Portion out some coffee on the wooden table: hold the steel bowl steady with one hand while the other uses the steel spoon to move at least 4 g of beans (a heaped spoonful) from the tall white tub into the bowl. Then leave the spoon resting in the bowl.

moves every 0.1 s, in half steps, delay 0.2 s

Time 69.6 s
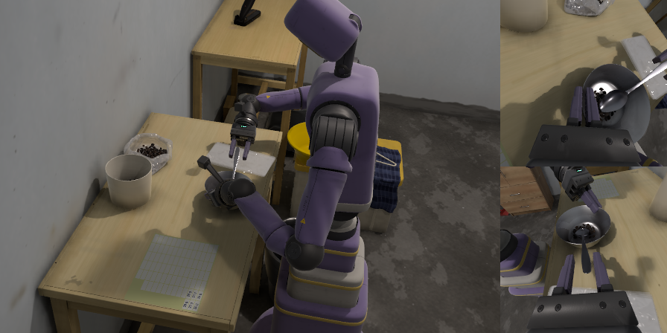C536 R507728572483540410402500519032e571698619 L489734538458561567574481564005e544708462

R503496503 L502500499501500502521
R505492513
R507486527500500500504 L502498499500500500521
R511476543
R513464550500500500511 L501496497
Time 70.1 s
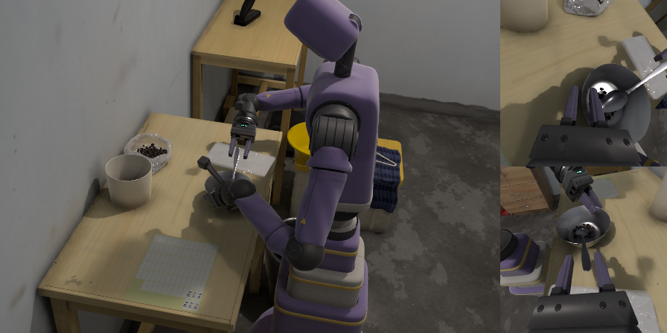C536 R508727575483540410402500519032e572697620 L489735538458560568574481564030e544708462

R515448554 L499490498
R512436553500498500509 L498476494
R509436545 L499458490
R509448533 L500440483501500502514
R507472514 L507426470
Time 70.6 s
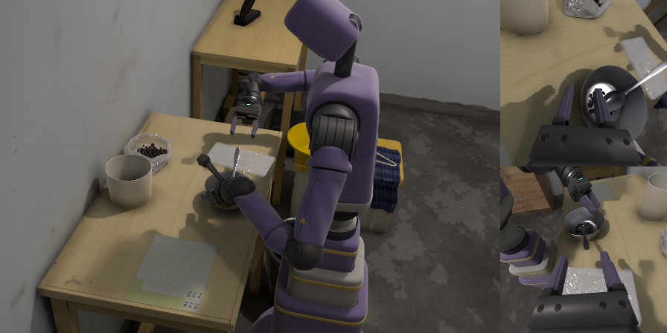C536 R510714589483541410402500518052e574686627 L489731538458560567574481564031e542707461

R503490503 L512426462500500500522
L513442466
L511460477
L506482487
hold
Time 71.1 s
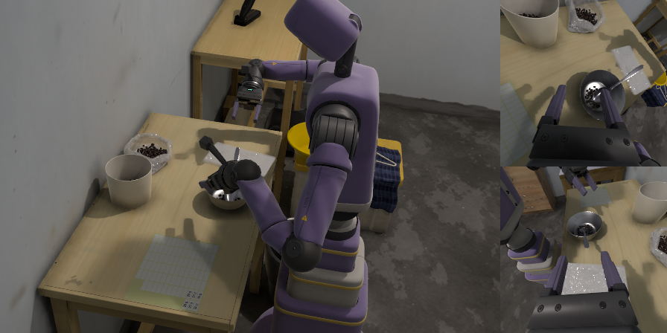C536 R511709593483541410402500518052e575684628 L491713530457561567574481564053e540699452

hold
L502498499
hold
hold
hold
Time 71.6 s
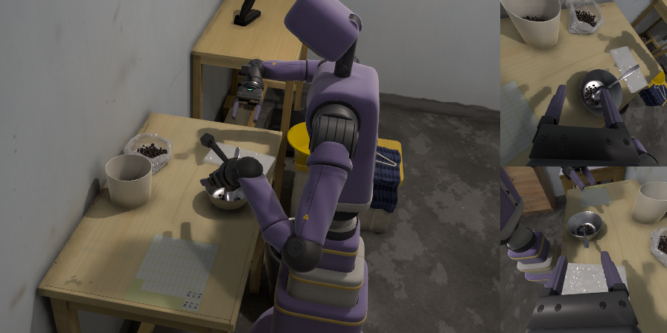C536 R511709593483540410402500518052e575684628 L491712529458560567574481564053e540699452

hold
hold
hold
hold
hold
hold
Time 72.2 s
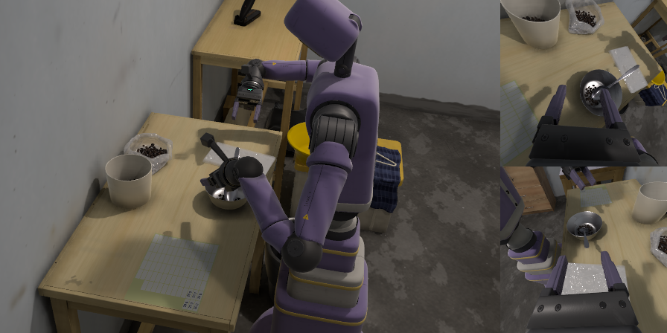C536 R511709593483540410402500518052e575684628 L491712529458560567574481564053e540699452

hold
hold
hold
hold
hold
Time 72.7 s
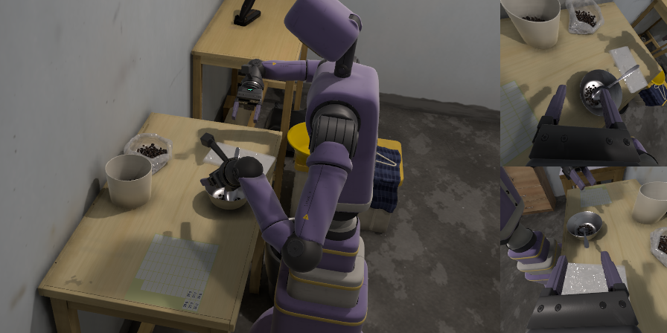C536 R511709593483540410402500518052e575684628 L491712529458560567574481564053e540699452

hold
hold
hold
hold
hold
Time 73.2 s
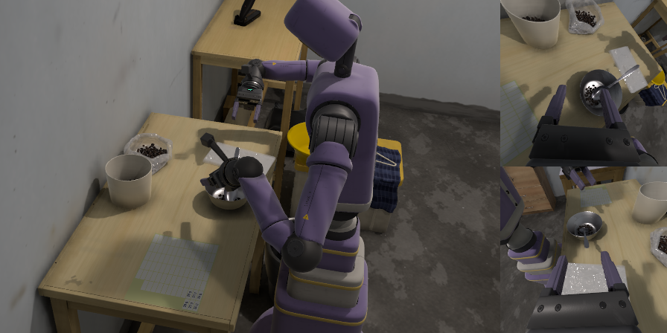C536 R511709593483540410402500518052e575684628 L491712529458560567574481564053e540699452

done
